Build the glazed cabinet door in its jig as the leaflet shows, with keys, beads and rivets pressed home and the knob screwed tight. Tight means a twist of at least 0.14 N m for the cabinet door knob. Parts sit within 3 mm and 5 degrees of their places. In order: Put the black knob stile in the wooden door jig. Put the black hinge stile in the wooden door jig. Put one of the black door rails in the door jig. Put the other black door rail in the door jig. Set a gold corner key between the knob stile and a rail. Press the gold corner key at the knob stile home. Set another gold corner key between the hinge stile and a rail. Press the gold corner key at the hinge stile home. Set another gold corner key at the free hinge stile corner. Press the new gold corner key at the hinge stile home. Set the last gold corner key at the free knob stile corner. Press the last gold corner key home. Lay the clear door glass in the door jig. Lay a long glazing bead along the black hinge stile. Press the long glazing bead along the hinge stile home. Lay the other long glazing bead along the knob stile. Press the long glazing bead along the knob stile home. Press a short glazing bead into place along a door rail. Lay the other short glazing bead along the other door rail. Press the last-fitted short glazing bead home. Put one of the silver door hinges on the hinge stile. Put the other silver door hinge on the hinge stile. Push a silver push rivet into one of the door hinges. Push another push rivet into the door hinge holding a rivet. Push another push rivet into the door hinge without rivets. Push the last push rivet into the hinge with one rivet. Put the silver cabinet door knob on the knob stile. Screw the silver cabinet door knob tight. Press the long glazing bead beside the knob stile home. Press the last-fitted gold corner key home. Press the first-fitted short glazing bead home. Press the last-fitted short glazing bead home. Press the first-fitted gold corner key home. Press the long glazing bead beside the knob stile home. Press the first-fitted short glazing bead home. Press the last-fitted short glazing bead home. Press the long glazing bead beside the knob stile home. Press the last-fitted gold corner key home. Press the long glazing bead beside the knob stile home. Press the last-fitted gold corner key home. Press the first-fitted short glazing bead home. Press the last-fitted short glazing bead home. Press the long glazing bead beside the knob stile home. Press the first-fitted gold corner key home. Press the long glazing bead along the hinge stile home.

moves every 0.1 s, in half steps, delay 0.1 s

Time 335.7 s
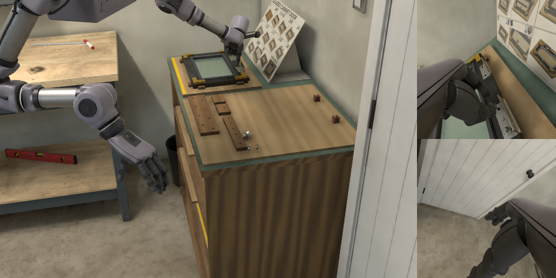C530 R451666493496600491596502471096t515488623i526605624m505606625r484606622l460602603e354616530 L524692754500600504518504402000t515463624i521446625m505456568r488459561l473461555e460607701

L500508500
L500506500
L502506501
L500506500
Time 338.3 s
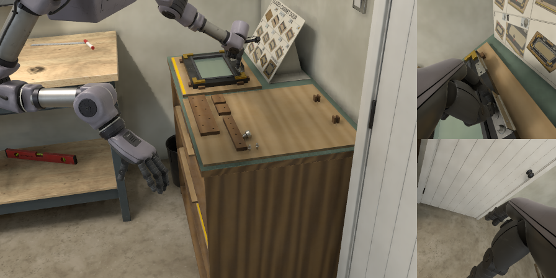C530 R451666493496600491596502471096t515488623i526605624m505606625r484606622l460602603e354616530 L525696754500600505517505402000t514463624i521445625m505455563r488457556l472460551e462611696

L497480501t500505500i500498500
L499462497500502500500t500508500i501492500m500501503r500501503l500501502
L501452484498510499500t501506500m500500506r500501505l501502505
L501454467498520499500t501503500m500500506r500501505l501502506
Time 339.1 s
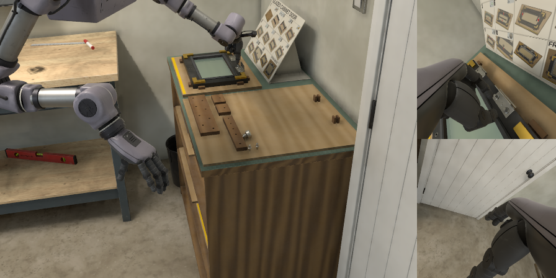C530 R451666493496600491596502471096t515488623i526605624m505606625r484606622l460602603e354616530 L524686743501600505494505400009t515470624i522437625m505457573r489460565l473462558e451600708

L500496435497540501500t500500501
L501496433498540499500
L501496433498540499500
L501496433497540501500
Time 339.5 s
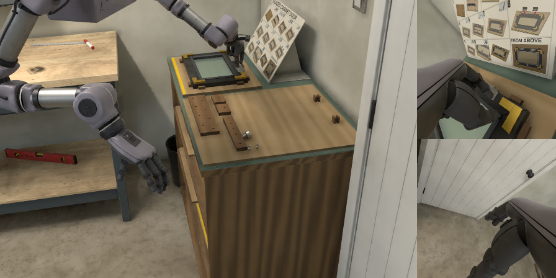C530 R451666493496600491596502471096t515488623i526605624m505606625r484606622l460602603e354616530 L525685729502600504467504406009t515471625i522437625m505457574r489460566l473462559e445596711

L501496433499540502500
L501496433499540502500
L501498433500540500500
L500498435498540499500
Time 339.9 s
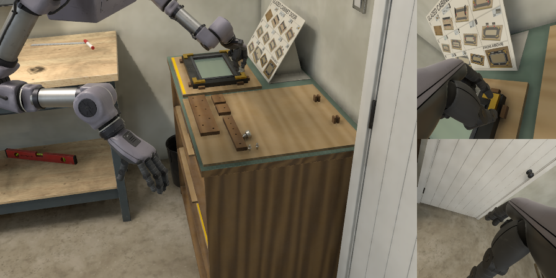C530 R451666493496600491596502471096t515488623i526605624m505606625r484606622l460602603e354616530 L525684716502600503441504419009t515470625i522437625m505457574r489460566l473462559e440596711

L500498435497538501500
L502496436497538501500
L501498433500540500500
L500498432500540500500
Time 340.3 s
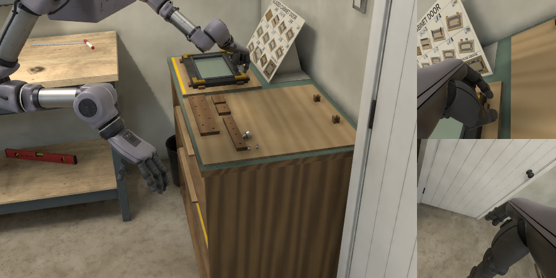C530 R451666493496600491596502471096t515488623i526605624m505606625r484606622l460602603e354616530 L525683702502600502421503438009t515470625i522437625m505457574r489460566l473462559e436597710

L501498433499540502500
L503498435497540501500
L503500435497540501500
L501500433500540500500
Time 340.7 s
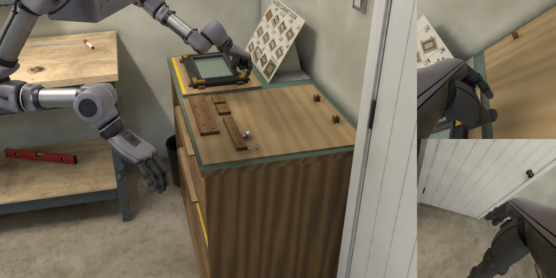C530 R451666493496600491596502471096t515488623i526605624m505606625r484606622l460602603e354616531 L526683689502600501407503463009t515470625i522437625m505457574r489460566l473462559e432601706

L502500432500540500500
L500500432499540502500
L500500435499538502500
L503500435497540501500
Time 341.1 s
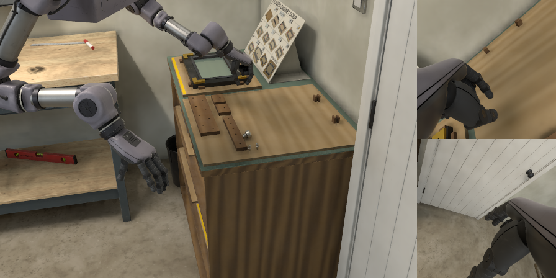C530 R451666493496600491596502471096t515488623i526605624m505606625r484606622l460602603e354616531 L526683675502600501400502491009t515470625i522437625m505457574r489460566l473462559e429606701

L500502435497540501500
L501502433500540500500
L500502435500538500500
L501502433500540500500
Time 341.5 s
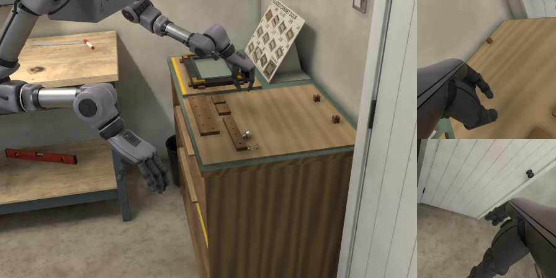C530 R451666493496600491596502471096t515488623i526605624m505606625r484606622l460602603e354616531 L526683661502600500402502519009t515470625i522437625m505457574r489460566l473462559e428612695

L502504436499540502500
L502504436499540502500
L502504432499540502500
L501504433500540500500
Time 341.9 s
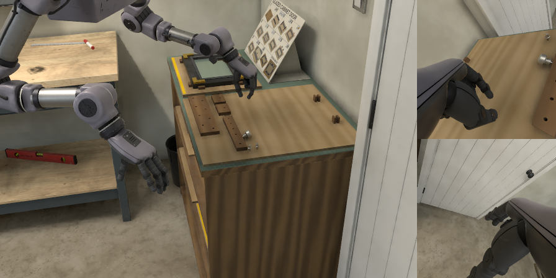C530 R451666493496599491596502471096t515488623i526605624m505606625r484606622l460602603e354616531 L526684648501600499411502545009t515470625i522437625m505457574r489460566l473462559e429619687

L501506433500540500500
L501506433502540501500
L500506435501540503500
L501506433499540502500
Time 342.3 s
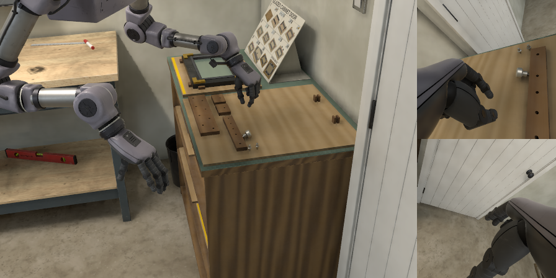C530 R451666493496600491596502471096t515488623i526605624m505606625r484606622l460602603e354616531 L526685634501600500427501568009t515470625i522437625m505457574r489460566l473462559e432626677

L502506436499540502500
L501506433500540500500
L502508432500540500500
L501508433500540500500
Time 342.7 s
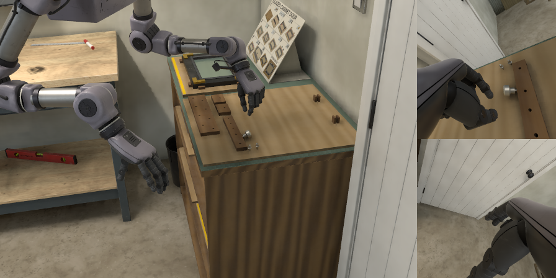C530 R451666493496599491596502471096t515488623i526605624m505606625r484606622l460602603e354616531 L527687620501600500449501586009t515470625i522437625m505457574r489460566l473462559e438631665

L501508433501540503500
L501508433501540503500
L502508432500540500500
L501508433500540500500
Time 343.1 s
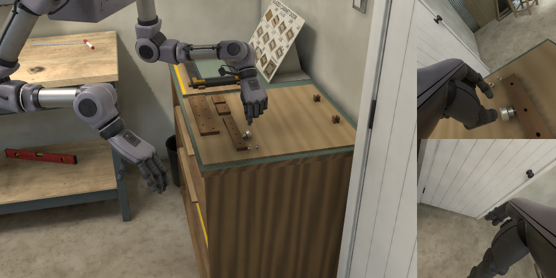C530 R451666493496599491596502471096t515488623i526605624m505606625r484606622l460602603e354616531 L527688607500600500476500597009t515470625i522437625m505457574r489460566l473462559e445635650

L500508435500538500500
L503508435502538501500
L501514438502538501500
L501520441500536500500
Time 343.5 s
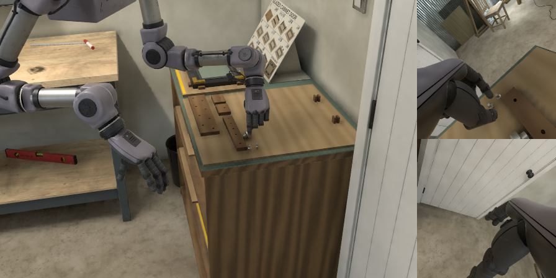C530 R451666493496599491596502471096t515488623i526605624m505606625r484606622l460602603e354616531 L527690595500600500500500600009t515470625i522437625m505457574r489460566l473462559e452635635

L501524462500522500500
L499526483500510500500
L499518497
hold
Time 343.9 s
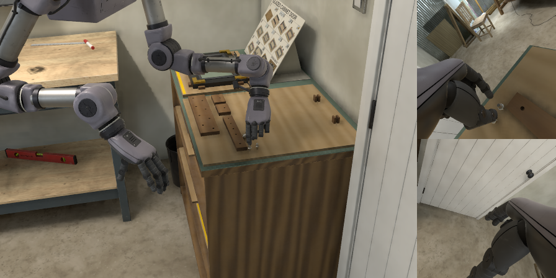C530 R451666493496600491596502471096t515488623i526605624m505606625r484606622l460602603e354616531 L527695586500600500518500598009t515470625i522437625m505457574r489460566l473462559e458634627

hold
hold
L496512502t500497500
L493522503t500496500i500504501
L492524502t501495498i500503499m500500499r500500499l500500499
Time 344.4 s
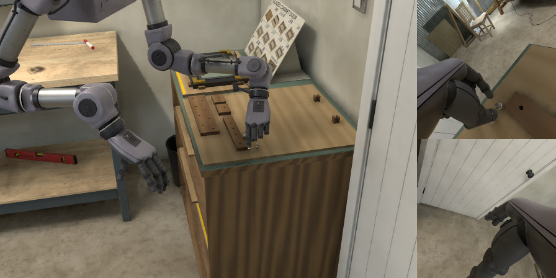C530 R451666493496600491596502471096t515488623i526605624m505606625r484606622l460602603e354616530 L527697586500600500517500598007t515469625i522437625m505457574r489460566l473462559e458634627

L494516501t500499500i500501500m500500501r500500501l500501500
L497510501i500501500m500500501
Lt500497499i500505499m500500499r500500499l500500499
Lt499500500i500501500m500499500r500501500l500499500
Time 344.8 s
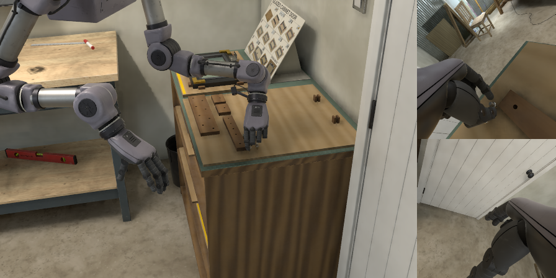C530 R451666493496600491596502471096t515488623i526605624m505606625r484606622l460602603e354616530 L526700587500600500517500598004t515467624i522440626m505457574r489460566l473463559e458634627

Lt500497499i500502499r500500499
Lt500497500i500502500m500500498r500500498l500500499
Lt500499501i500501501m500501500r500500501l500500501
Lt500498501i500502501r500500501
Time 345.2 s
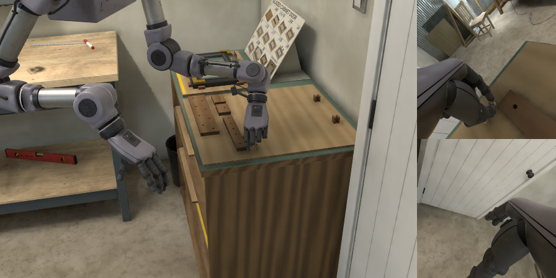C530 R451666493496600491596502471096t515488623i526605624m505606625r484606622l460602603e354616530 L526700587500600500517500598000t515463624i521443625m505456573r489460565l473462558e457634627

Lt500496500i500504500
Lt500495500i499506500
Lt501498499i500503499
Lt501496498i500505497m500499498r500500498l500500498
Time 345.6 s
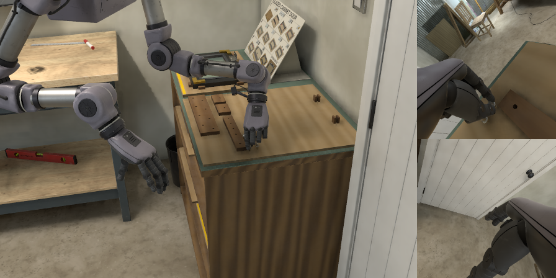C530 R451666493496600491596502471096t515488623i526605624m505606625r484606622l460602603e354616530 L526700587500600500517500598000t514462625i521445627m505457574r489460566l473462560e457634627

Lt501495498m500500497r500500497
L500496500t501492498i499506498m500500497r500500497l500500497
L500476500t501493499m500500497r500500497
L500452500
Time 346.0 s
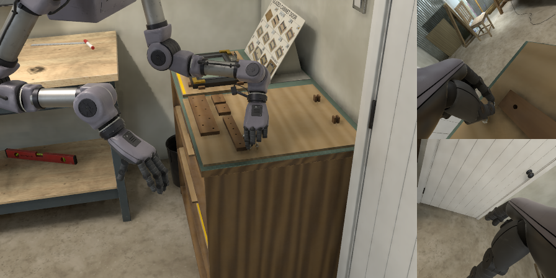C530 R451666493496600491596502471096t515488623i526605624m505606625r484606622l460602603e354616530 L526699587500600500517500598000t514461624i521445626m505457571r489460563l473462557e457634627

L501436498m500500498r500499498l500499498
L501434498
L500446500
L500464500
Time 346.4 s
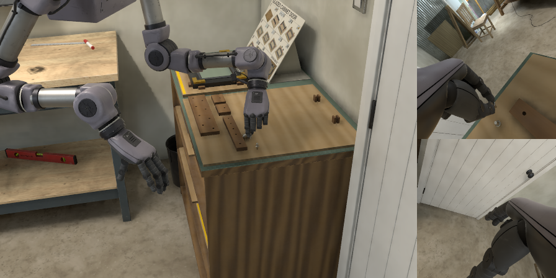C530 R451666493496600491596502471096t515488623i526605624m505606625r484606622l460602603e354616530 L526687587501600500517500598000t514461625i521445626m505457568r488459560l473461555e456634626

L500482500
hold
hold
hold
B503502500
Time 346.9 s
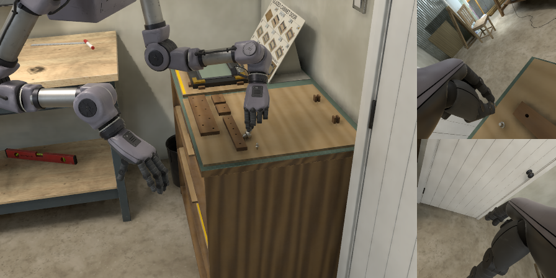C530 R451666493496600491596502471096t515488623i526605624m505606625r484606622l460602603e354616530 L526683587500600500517500598000t514461625i521445626m505457568r488459560l473461555e456634626

B510506500
B516509500
B514508500
B509506500
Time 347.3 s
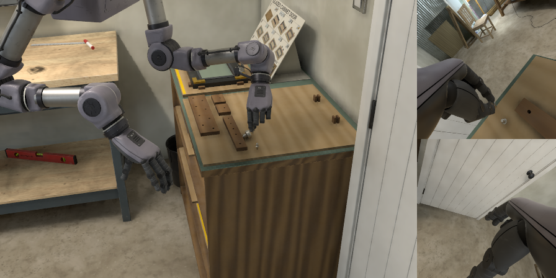C530 R455666494496600491596502471096t515488623i526605624m505606625r484606622l460602603e358616531 L530683587500600500517500598000t514461625i521445626m505457568r488459560l473461555e459634627

B510506500
Lt503494498i499507498 B515509500
B515508500
B510506500
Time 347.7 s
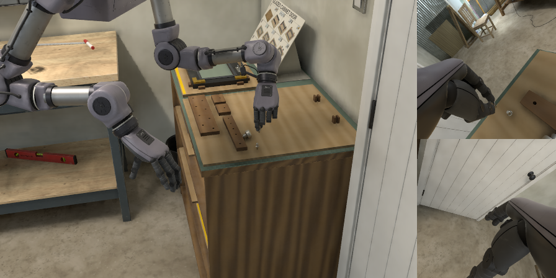C530 R460666495496600491596502471096t515488623i526605624m505606625r484606622l460602603e363616532 L535684588500600500517500598000t514461625i521445626m505457568r488459560l473461555e465634628

B510506499
B514508499
B515508500
B510506500
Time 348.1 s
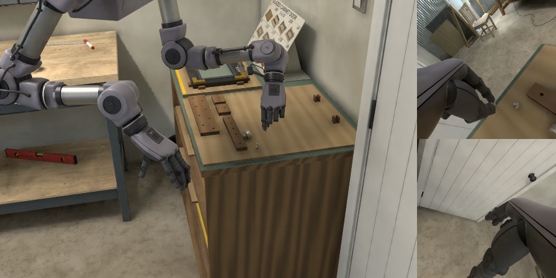C530 R466666496495600491596502471096t515488623i526605624m505606625r484606622l460602603e369616533 L541684589500600500518500598000t515461625i521445626m505457568r488459560l473461555e471634629

B509506500
B513508500
B515509500
B511506500
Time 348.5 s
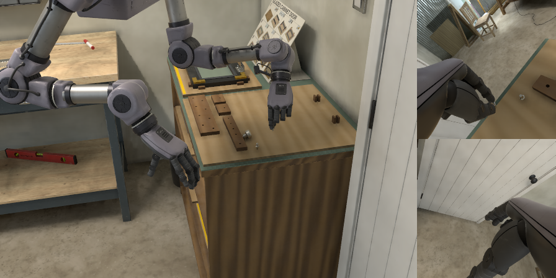C530 R471666497495600491596502471096t515488623i526605624m505606625r484606622l460602603e374616534 L546684590500600500518500598000t515461625i521445626m505457568r488459560l473461555e476634630

B510505500
B513507500
B516509500
B510507500
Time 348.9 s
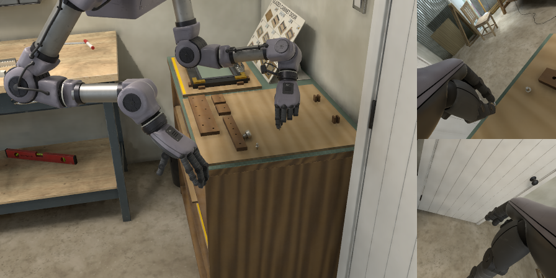C530 R477666497495600491596502471096t515488623i526605624m505606625r484606622l460602603e380616535 L551684591500600500518500598000t515461625i521445626m505457568r488459560l473461555e482634631

hold
hold
hold
hold
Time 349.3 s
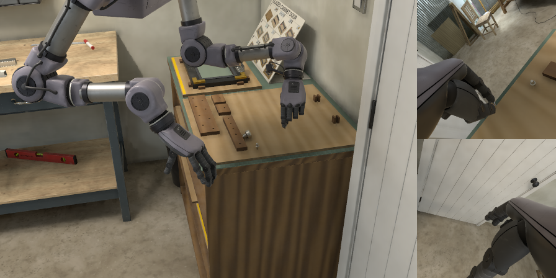C530 R480666498495600491596502471096t515488623i526605624m505606625r484606622l460602603e383616536 L555684592500600500518500598000t515461625i521445626m505457568r488459560l473461555e485634632

hold
hold
L506498523497486501500
L514494548497474501500
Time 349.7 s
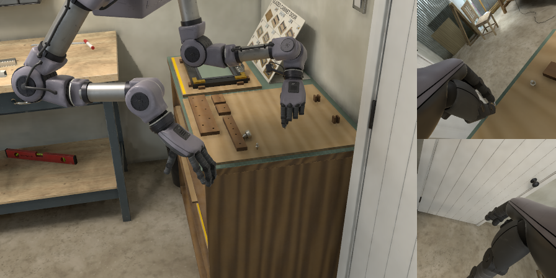C530 R480666498496600491596502471096t515488623i526605624m505606625r484606622l460602603e383616536 L555683592500600500518500598000t515461625i521445626m505457568r488459560l473461555e485634631

L517494569496464499500
L518492570493462500500
L520492571493460500500
L520492571494460501500
